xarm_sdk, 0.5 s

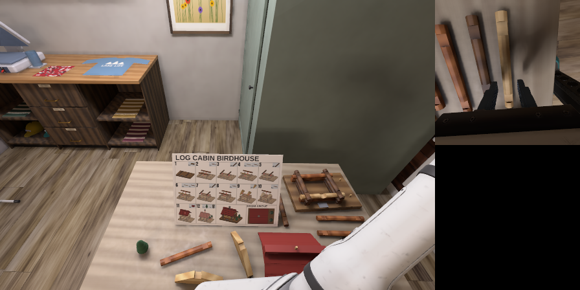R 230 -339 45, 0 0 -100, -99 10 0, 36. Base. Head -4 42. Camera 8 145 793, 75 -5 -66, -6 -100 0
arm.set_servo_cartesian([230.0, -338.8, 45.0, -180.0, -0.2, -96.0])
arm.set_gripper_position(278)
base.move(0.0, 0.0, 0.0)
head.move(-3.6, 41.6)

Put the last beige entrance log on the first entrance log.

arm.set_servo_cartesian([229.9, -339.1, 37.6, -179.9, -0.2, -96.3])
base.move(-0.1, 0.0, 0.0)
